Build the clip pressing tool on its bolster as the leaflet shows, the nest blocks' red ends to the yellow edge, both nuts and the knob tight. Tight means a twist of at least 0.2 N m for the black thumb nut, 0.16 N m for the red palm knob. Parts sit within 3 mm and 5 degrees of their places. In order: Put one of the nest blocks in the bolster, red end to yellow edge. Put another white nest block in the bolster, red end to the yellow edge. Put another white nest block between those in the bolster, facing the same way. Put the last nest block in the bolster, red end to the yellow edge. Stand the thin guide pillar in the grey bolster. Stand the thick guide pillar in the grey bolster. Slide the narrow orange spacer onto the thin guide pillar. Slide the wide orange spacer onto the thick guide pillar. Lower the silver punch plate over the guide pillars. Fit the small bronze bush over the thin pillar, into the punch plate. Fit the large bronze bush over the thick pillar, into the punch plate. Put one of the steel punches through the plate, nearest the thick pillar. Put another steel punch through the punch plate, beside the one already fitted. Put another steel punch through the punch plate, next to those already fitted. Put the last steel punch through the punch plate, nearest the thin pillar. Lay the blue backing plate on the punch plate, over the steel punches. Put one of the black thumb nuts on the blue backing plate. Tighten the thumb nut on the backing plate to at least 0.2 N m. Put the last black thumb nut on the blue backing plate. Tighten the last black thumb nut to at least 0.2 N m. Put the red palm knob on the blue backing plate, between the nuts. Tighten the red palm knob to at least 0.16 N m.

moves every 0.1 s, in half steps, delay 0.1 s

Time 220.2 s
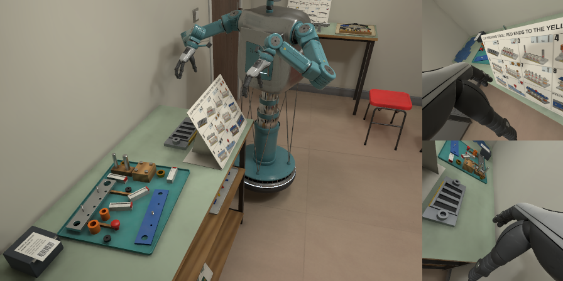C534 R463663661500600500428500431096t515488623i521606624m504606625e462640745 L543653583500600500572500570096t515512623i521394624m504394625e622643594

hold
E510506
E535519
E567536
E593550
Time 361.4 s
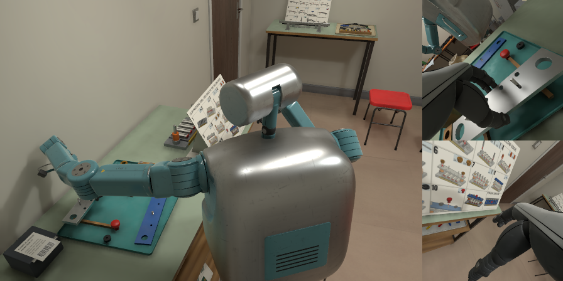C534 R553682549499600500475500597096t515488623i521606624m504606625e606686505 L381703471500600500403500524052t515490624i525423625m507423625e405649431

R501458498e495462491 L501454498e504458501
R501448498e492454491 L503446500e506452502
R500448500e492452491 L502446501e505450504
R500454500e495456491 L500450500e506450505
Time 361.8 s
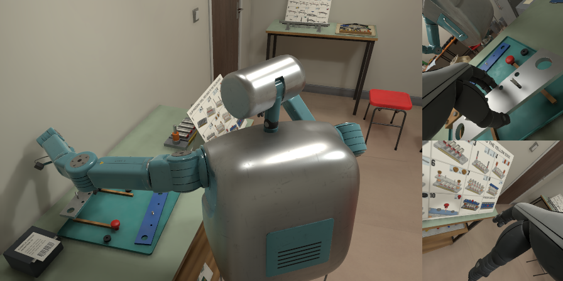C534 R553672549499600500475499597096t515488623i521606624m504606625e604678504 L381693471500600500403500524052t515490624i525423625m507423625e406642431

R500462500e499460489 L500458500e508454506
R500464500e499460489 L500460500e507456508
R500462500e496460489 L500458500e507456508
R502464501e496462486 L502460501e508456509
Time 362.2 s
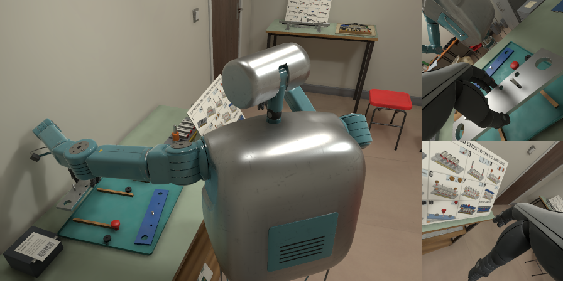C534 R553664549499600500475500597096t515488623i521606624m504606625e604669502 L381685471500600500403500524052t515490624i525423625m507423625e407632433

R502476501e499468482 L500472500e512460514
Re498484486 Le509478515
hold
hold
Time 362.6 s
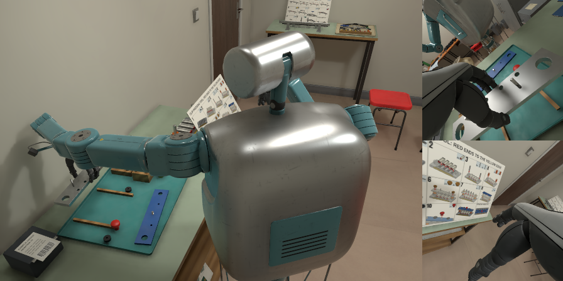C534 R553660549500600500475500597096t515488623i521606624m504606625e603662499 L381680471500600500403500524052t515490624i525423625m507423625e409624436

hold
hold
B501499500
Lt503470495 B506495502
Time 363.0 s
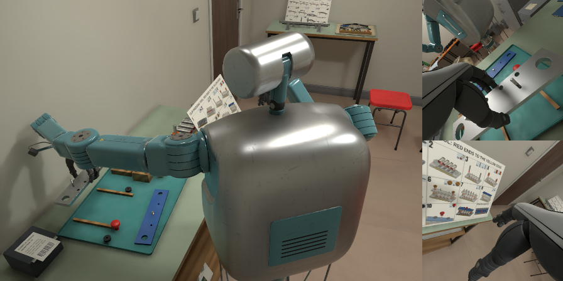C534 R553660549499600500475500597096t515488623i521606624m504606625e603663499 L381680471500600500403500524052t515490624i525423625m507423625e409624436

B515489506
B525481511
B534473515
B541468517
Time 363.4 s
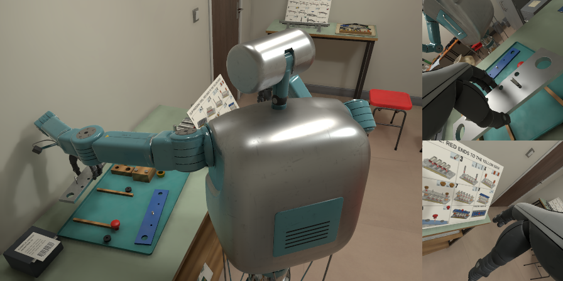C534 R554659559500600501473499596096t515488623i521606624m504606625e604663508 L384681476500600500402500522052t516490625i525423625m507423625e412624441

B545465519
L500496503 B547463520
B547463520
B545465519
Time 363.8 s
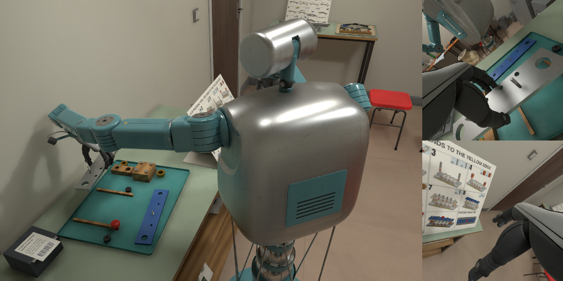C534 R555660583500600500467500594096t515488623i521606624m504606625e608663534 L390680491500600500401500516052t516490625i525423625m507423625e420624456

B540469517
B533475514
B524482510
B514489506
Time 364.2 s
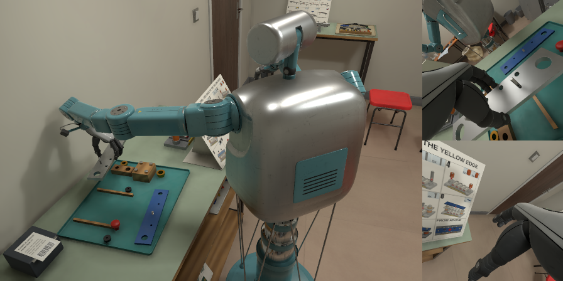C534 R555660604499600500462500593096t515488623i521606624m504606625e611663559 L395680504500600500401500511052t516490625i525423625m507423625e427624471

B505495502
B505494503
B513486506
B523475511
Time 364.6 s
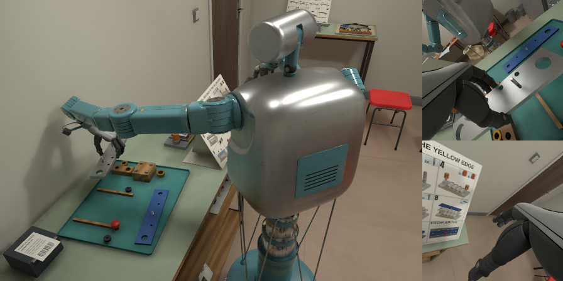C534 R555659607499600501461499592096t515488623i521606624m504606625e611663565 L396680505500600500400500510052t516490625i525423625m507423625e429624475

B532466514
B538461517
B541457518
B542456519
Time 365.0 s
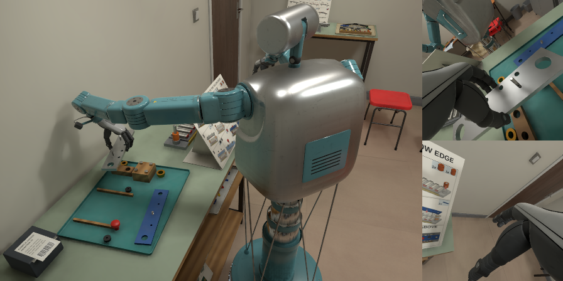C534 R557659627499600500457499590096t515488623i521606624m504606625e615663584 L403680518500600500400500505052t516490625i525423625m507423625e436624486

B541456519
B538459518
B534464516
B528471513
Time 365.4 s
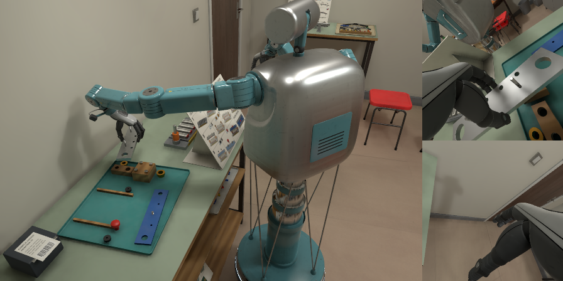C534 R559660651499600500452500588096t515488623i521606624m504606625e619663611 L411680533500600500400500500052t516490625i525423625m507423625e446624503

B520479510
B511488506
hold
hold
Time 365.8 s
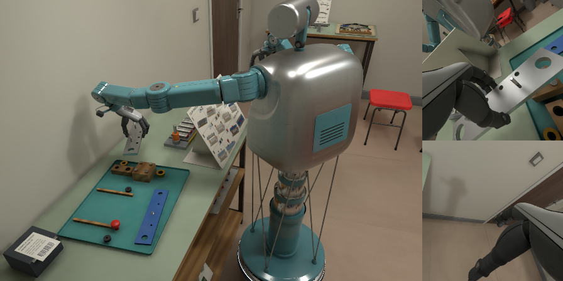C534 R559660661499600500449500586096t515488623i521606624m504606625e620663626 L414680539500600500400500497052t516490625i525423625m507423625e451624512

hold
hold
hold
hold
